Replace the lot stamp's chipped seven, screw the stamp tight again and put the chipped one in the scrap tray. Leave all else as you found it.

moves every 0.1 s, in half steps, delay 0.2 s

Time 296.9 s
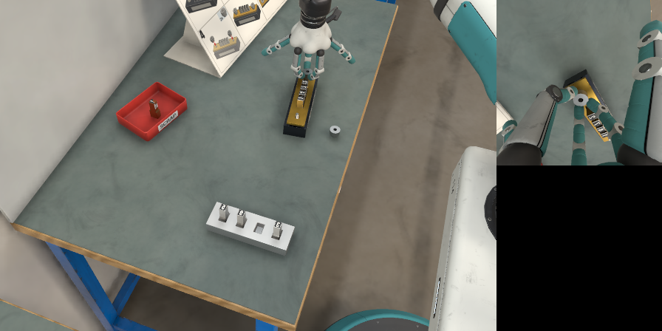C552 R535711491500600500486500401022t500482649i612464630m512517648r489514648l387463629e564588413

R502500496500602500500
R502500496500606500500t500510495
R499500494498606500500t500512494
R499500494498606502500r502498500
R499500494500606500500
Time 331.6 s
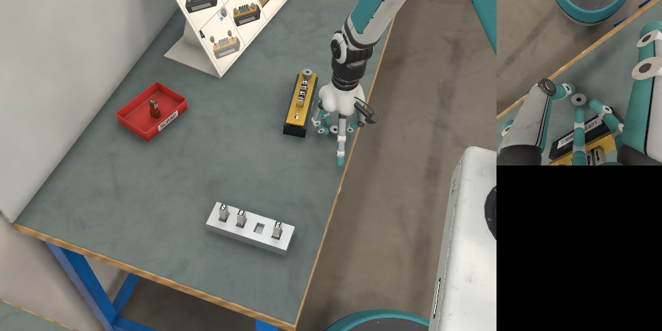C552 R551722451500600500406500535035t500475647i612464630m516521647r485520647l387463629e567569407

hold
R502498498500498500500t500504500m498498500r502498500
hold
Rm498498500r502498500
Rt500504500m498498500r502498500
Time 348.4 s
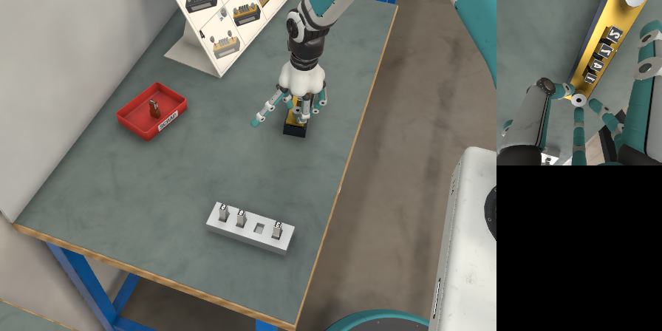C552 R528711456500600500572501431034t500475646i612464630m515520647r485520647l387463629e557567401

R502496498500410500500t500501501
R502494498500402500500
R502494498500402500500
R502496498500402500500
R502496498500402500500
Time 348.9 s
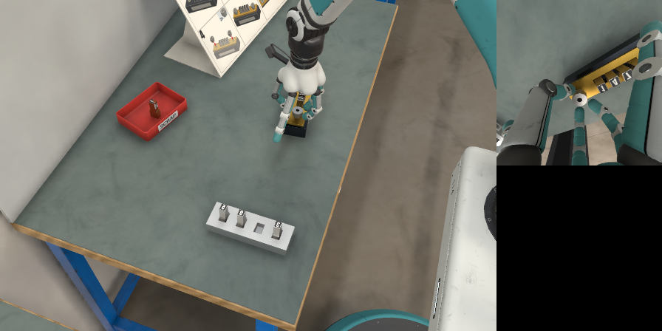C552 R527710456500600500600500492032t500476647i612464630m514519646r486520647l387463629e557566401

R502496498500402500500
R502498498500402500500
R502498498500402500500
R502498498500402500500
R502498498500402500500
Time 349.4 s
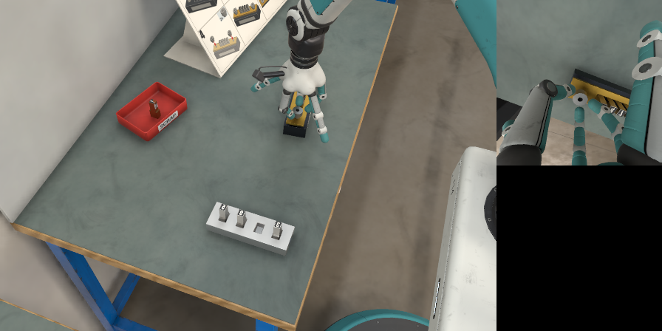C552 R527710456500600500565500576032t500476647i612464630m514519646r486520647l387463629e557566401

R502498498500402500500
R500498498500402500500
R500498498500402500500
R502498498500402500500
R502496500500402500500
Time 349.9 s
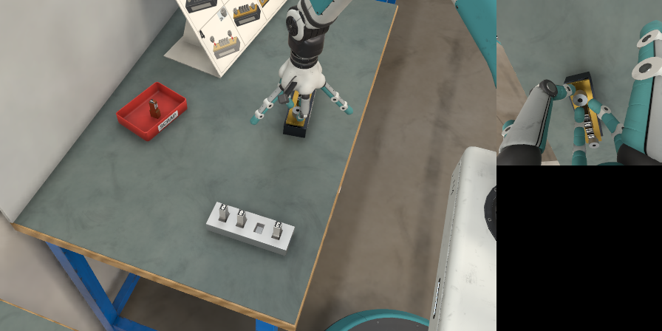C552 R527709456500600500477500597032t500476647i612464630m514519646r486520647l387463629e557566401

R502496500500402500500
R502498498500402500500
R502498498500400500500
R500498498500400500500
R500498498500402500500
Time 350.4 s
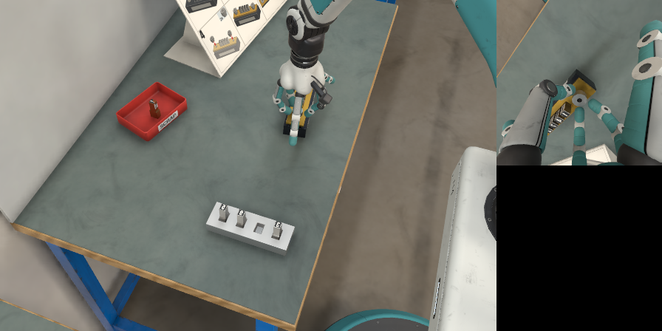C552 R528709456500600500408500539032t500476647i612464630m514519646r486520647l387463629e557566401

R500498498500402500500
R502498498500402500500
R502498498500402500500
R502500498500402500500
R500500498500402500500
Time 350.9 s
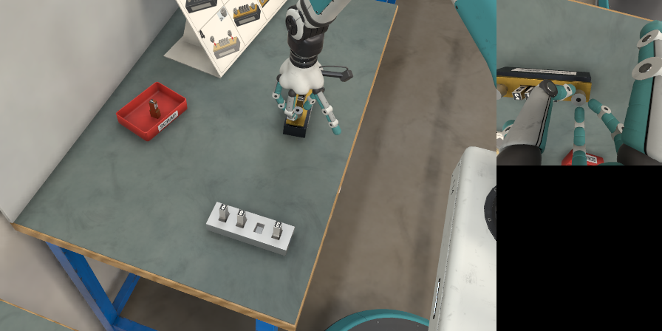C552 R528709456500600500415500448032t500476647i612464630m514519646r486520647l387463629e557566401

R500500498500402500500
R502500498500402502500
R502502498500402502500
R502500498502424500500
R500498498502464500500
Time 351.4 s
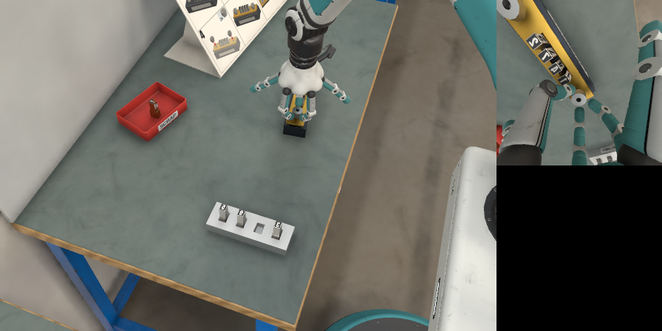C552 R527710456500600500492500400032t500476647i612464630m514519646r486520647l387463629e557567401

hold
R502498500
hold
hold
Rt500504500m498498500r501497500
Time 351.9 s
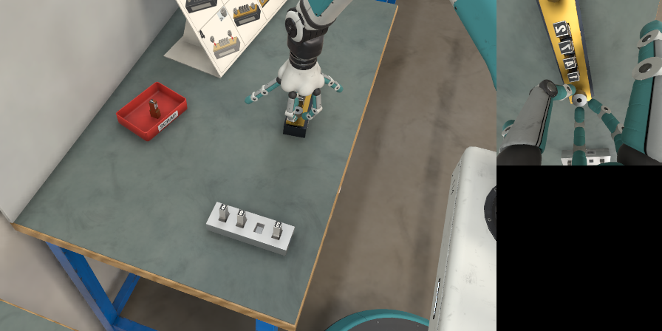C552 R527710456500600501517501402032t500476647i612464630m514519646r486520647l387463629e557567401

hold
hold
Rt500504500m498498500r502498500
Rt500504500m498498500r502498500
Rt500504500r502498500
Rt500504500m499498500r502498500
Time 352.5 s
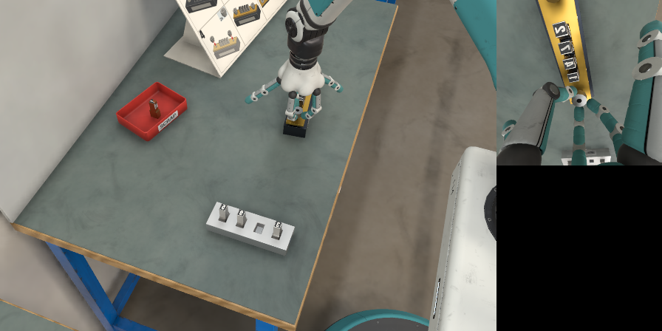C552 R527710456500600501517501401024t500481647i612464630m512517647r488517647l387463629e557567401

Rt500505499m499498500
Rt500506499m499497500r501498500
Rt500508497
R502500496t500510496m499497500r501497500
Rt500510495
R502500496498506500500
R501500494498542500500
R501500494500578500500
R503500494500596500500
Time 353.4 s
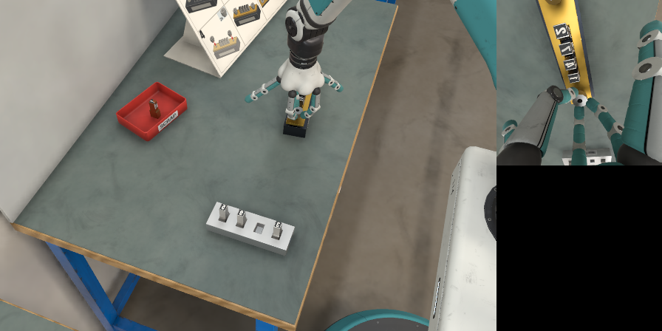C552 R527710457500600500515500401021t500484648i612464630m512516648r488516649l387463629e557567401

R501500494500600500500
R501500492500600500500
R501500492500600500500
R499500494498600500500
R499500494498600500500
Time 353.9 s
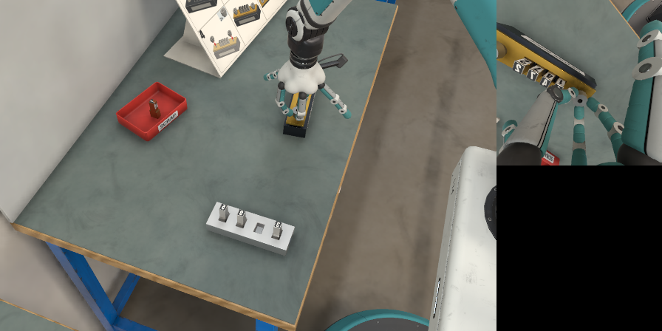C552 R528710456500600501436501423021t500484648i612464630m512515648r488515649l387463629e557567401

R499500494500600500500
R499500494500600500500
R499500494500600500500
R500500496500600500500
R500500496500598500500
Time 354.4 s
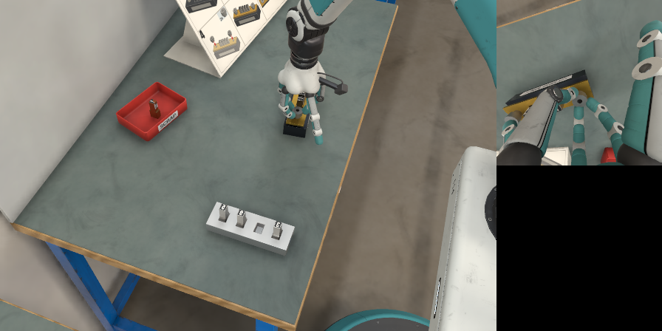C552 R528710456500600500400500507021t500484648i612464630m512516648r488515649l387463629e557567401

R500500496500600500500
R500500496500600500500
R500498498500600502500
R502498498500600502500
R502500500500600500500
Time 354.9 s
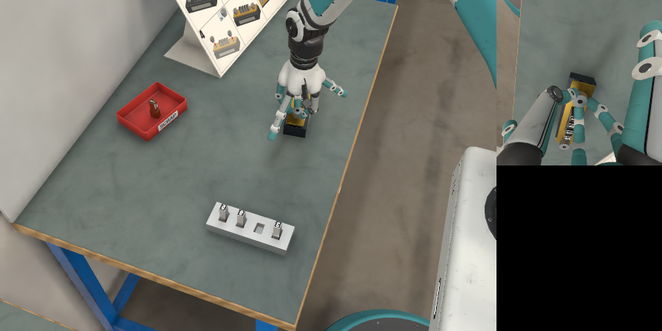C552 R528710456501600500447501585021t500485648i612464630m512516649r488516649l387463629e557567401

R502500500500598500500
R502498500500598500500t500501499
R502498500500598500500t500502498
R502500500500598500500t500501497
R502500500500598500500t500503497
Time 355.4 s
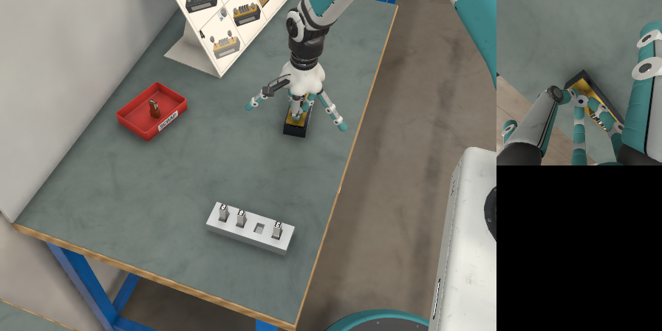C552 R527710455500600500538500592021t500485648i612464630m514516649r489516649l387463629e557567401

R502498498500598500500t500506497r501499500
R502498498500600500500t500508497m496499499r502499500
R502498498500600500500
R504498498500598500500
R504498498500598500500
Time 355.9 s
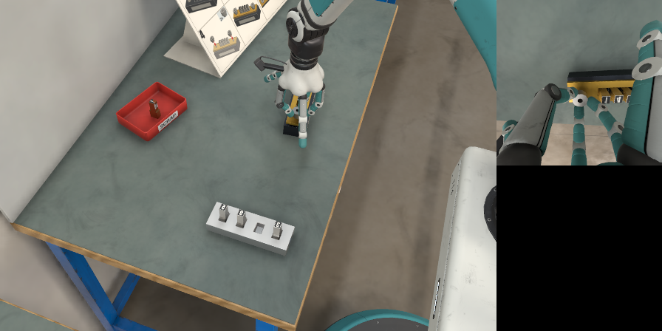C552 R527711456500600499597500523021t500483647i612464630m514515649r489515649l387463629e557567401

R504498498500598500500t500504499
R504498498500592498500t500506498
R506498497500556498500m497498499r502498499
R504500496500518500500t500508497m498498499
Rt500509497m499498500
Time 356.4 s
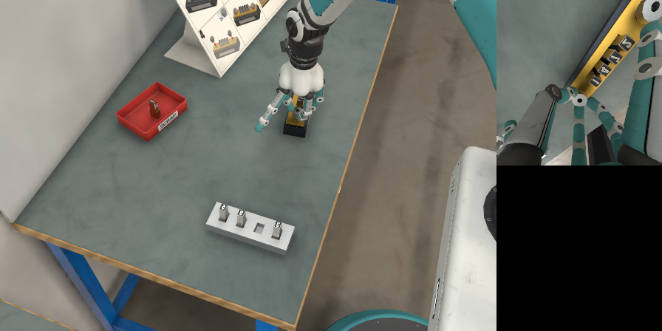C552 R527710456500600500577500437021t500482648i612464630m513515649r489515649l387463629e557567401

R506500495500500500500t500509496
hold
R506500495t500502498
Rt500501500m500499500r501499500
R506500495500492498500t500500501m500501500r500501500
R504498498500456498500t500501500r499501500
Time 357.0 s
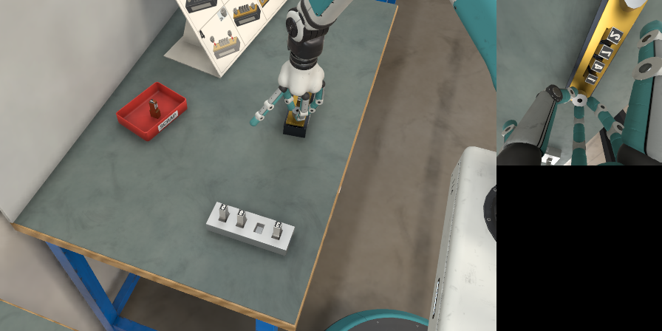C552 R527710456499600500571501430021t500482648i612464630m513515649r489514649l387463629e557567401

R502496498500420500500t500501499m501502500r499502500
R502496496500404500500t500500499
R502494496500400500500t500498499m503503500r498503500
R502494496500400500500t500496498m503504499r497504499
R502494498500402500500t500495497m502505498r497504498
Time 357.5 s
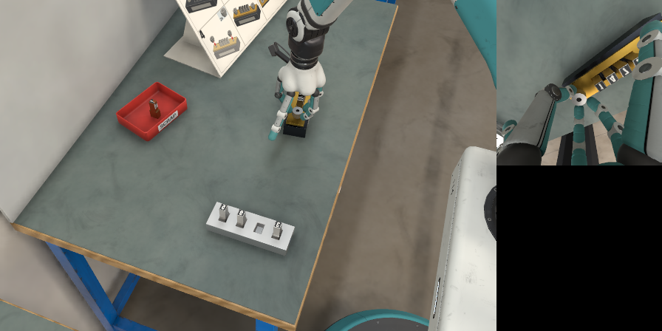C552 R528710456500600500598500482026t500479649i612464630m514516649r488516650l387463629e557566401

R500496500500402500500t500497498m500502498r499503498
R500498500500402500500r500501498
R502498498500402500500t500501500m499499499
R502496498500402500500
R502496498500402500500
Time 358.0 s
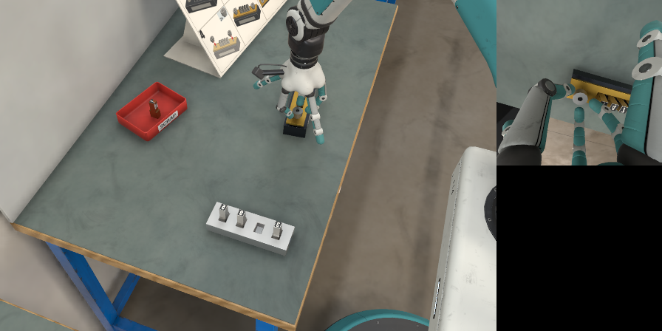C552 R527709456500600500572500569033t500475647i612464630m515520647r486520647l387463629e557566401

R500498498500402500500m499500500
R500498500500402500500
R502498500500402500500
R502498498500402500500
R502498498500402500500
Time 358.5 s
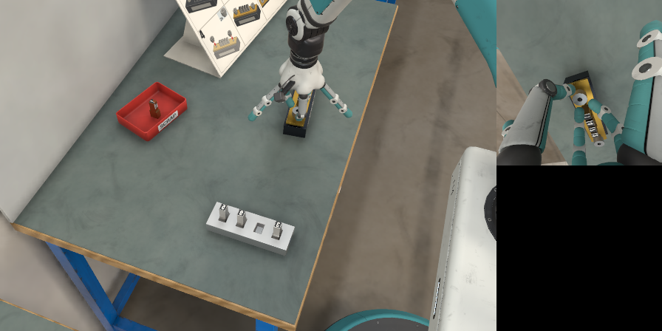C552 R527709456500600500486500599032t500476647i612464630m514519647r486519646l387463629e557566401

R500498498500402500500
R500498498500402500500
R500498498500400500500
R502498498500400500500
R502498498500402500500
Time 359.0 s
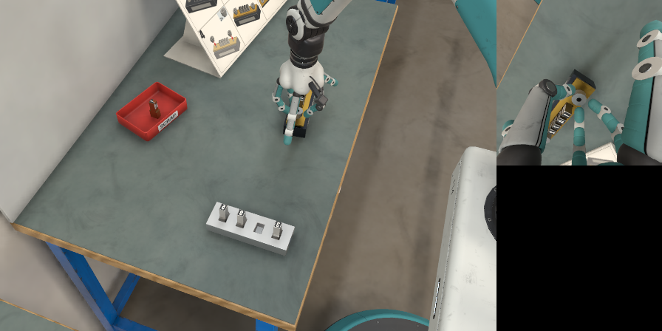C552 R527709456500600500412500547032t500476647i612464630m514519647r486519646l387463629e557566401

R502498498500402500500
R500498500500402500500
R500500498500402500500
R502500498502402500500
R502502498502402500500
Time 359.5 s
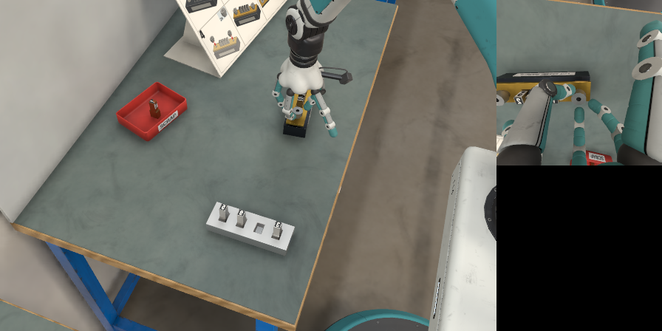C552 R527709456500600500410500456032t500476647i612464630m514519647r486519646l387463629e557566401

R502500498500402500500
R502500498500402500500
R502500498500402500500
R502502498500408500500
R500500498500444500500
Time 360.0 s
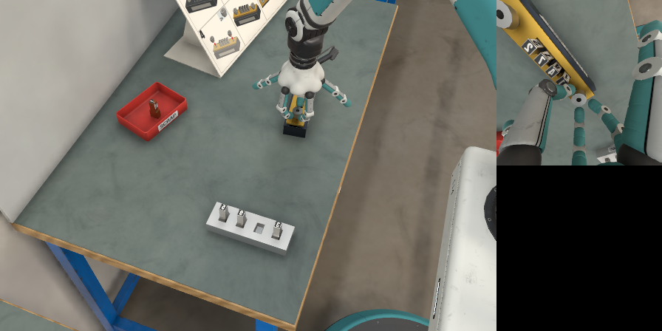C552 R527710456500600500483500402032t500476647i612464630m514519647r486519646l387463629e557567401

R500498498500482500500
R502498498
hold
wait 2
Rt500504500m498498500r501498500
hold
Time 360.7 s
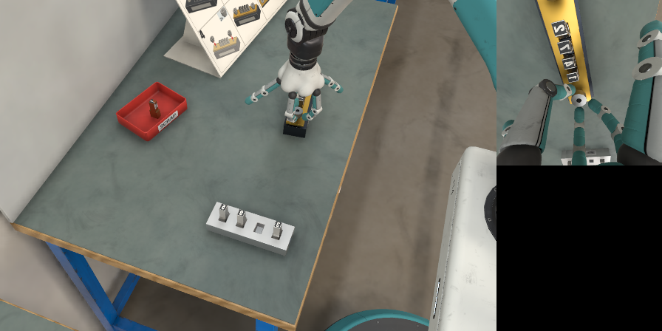C552 R527711456500600500517500401032t500476647i612464630m514519647r486519646l387463629e557567401

hold
Rt500504500m499498500r502498500
Rt500504500m499498500r502498500
Rt500504500m499498500r502498500
Rt500505500m499498500r501498500
Rm499498500r501498500
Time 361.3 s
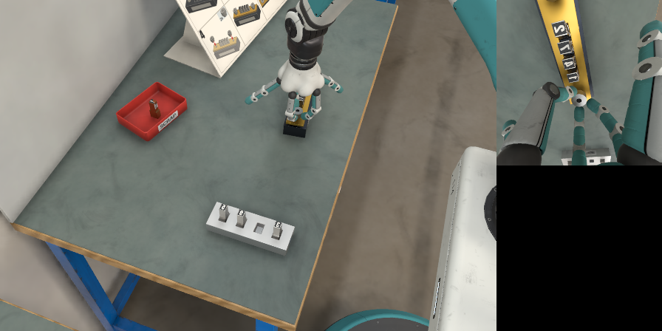C552 R527711456500600500517500401025t500481647i612464630m512517647r488517647l387463629e557567401

Rt500505499r501498500
Rt500507498m499498500
Rt500509496r501498500
Rt500511495
R501500494500506500500
R501500494500540500500t500511494
R501500494500578500500m498497499r501497499
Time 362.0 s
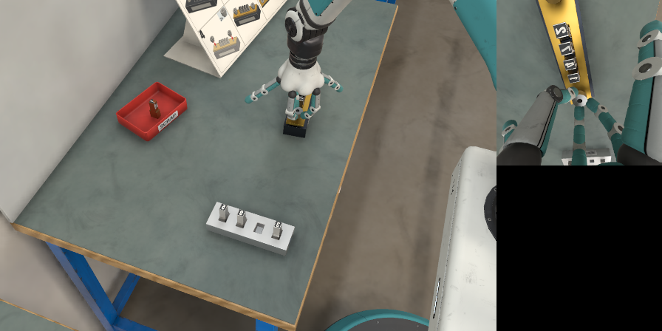C552 R527710456500600500516500401021t500484648i612464630m512516648r489516648l387463629e557567401

R501500494500596500500
R501500494500600500500
R501500492500600500500
R501498494498600500500
R499498494498600500500
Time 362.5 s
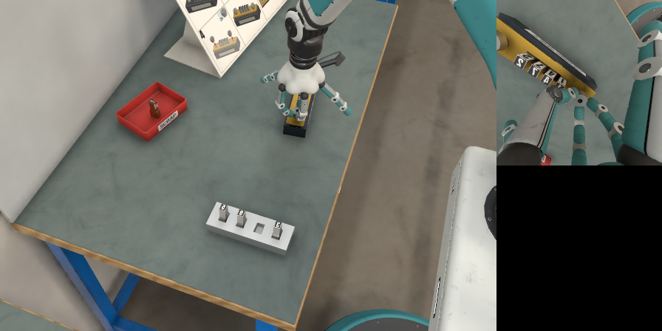C552 R527710456500600501443501418021t500484648i612464630m512516648r489516648l387463629e557567401

R499500494500600500500
R499498494500600500500
R499498494500600500500
R498498496500600500500t500503499
R498498496500600500500t500504498
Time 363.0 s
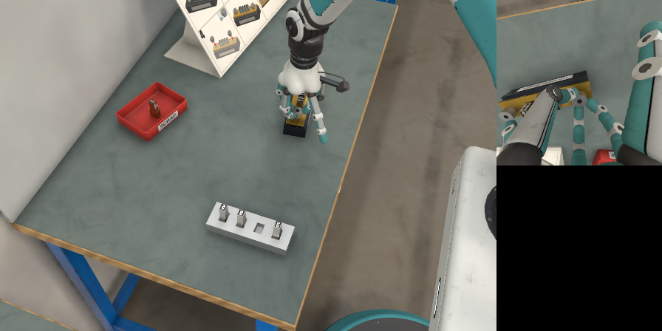C552 R528710456500600500400500498021t500484648i612464630m511516648r488515648l387463629e557567401

R498498496500600500500t500506497
R498498496500600500500t500507496
R498498496502598500500t500508495
R500498498502598500500t500509495
R500498498500600502500
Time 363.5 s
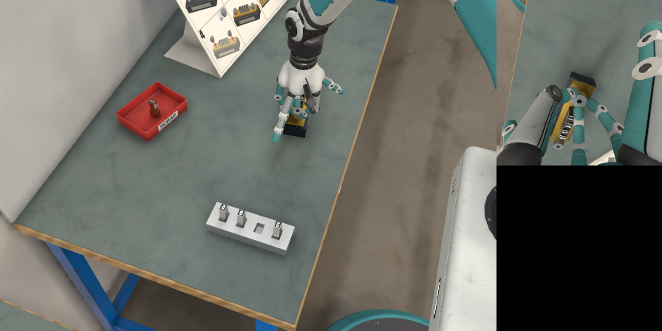C552 R527711456501600499440501580021t500484648i612464630m511516648r488515648l387463629e557567401

R500498498500600502500
R500498498500600500500
R500498498500598500500
R502498500500598500500
R502498500500598500500
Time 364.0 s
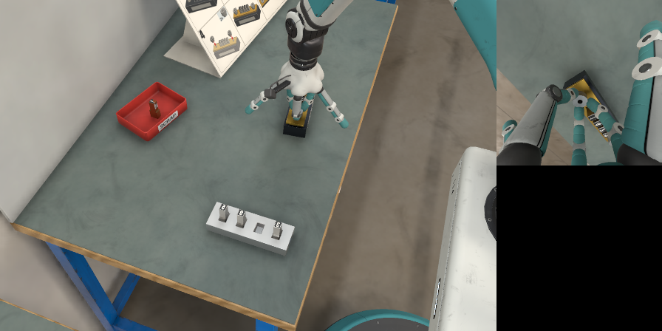C552 R527711456500600500529500596021t500484647i612464630m512517649r488516648l387463629e557567401

R502498500500598500500
R502498500500598500500
R504498498500600500500
R504498498500600500500
R506498497500598500500t500502500
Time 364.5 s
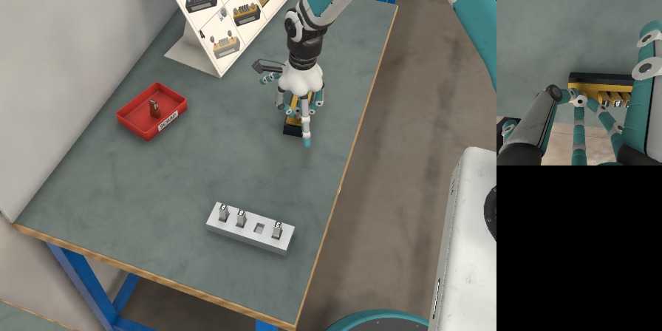C552 R527711456500600500594500533021t500484647i612464630m512516649r488516648l387463629e557567401

R506498497500598500500t500504499
R504498496500598500500t500506498
R504500496500592500500t500509496
R504500496500558500500t500511494
Rt500511494
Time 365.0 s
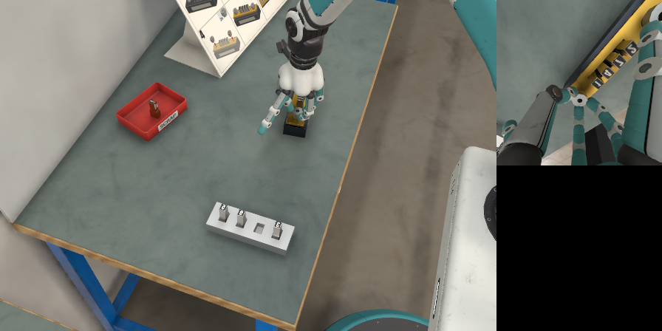C552 R527711456499600500582500443021t500483648i612464630m513515648r488515648l387463629e557567401

hold
hold
Rt500501499m499499499r501499499
R505498493500492498500t500499500m500499500r500499500
R503496494500458498500m500501500r500501500
R502496496500420500500m501501500r499501500
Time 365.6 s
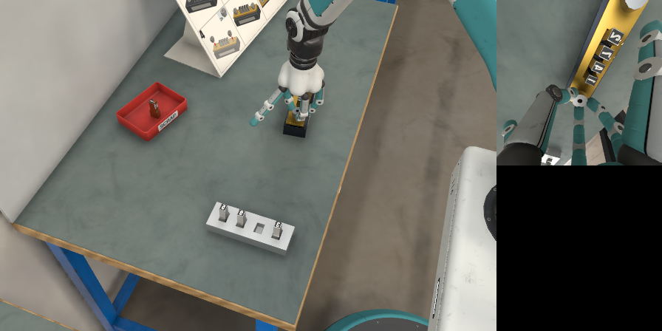C552 R527711456499600500572500431022t500483648i612464630m512516648r488515648l387463629e557567401

R502496496500402500500t500501499m501502500r499502500
R504494498500400500500t500500499r499502500
R502494498500402500500t500496499m503504500r497504500
R502494498500402500500t500494498m502504499r497504499
R500496498500402500500m501502499r499502499
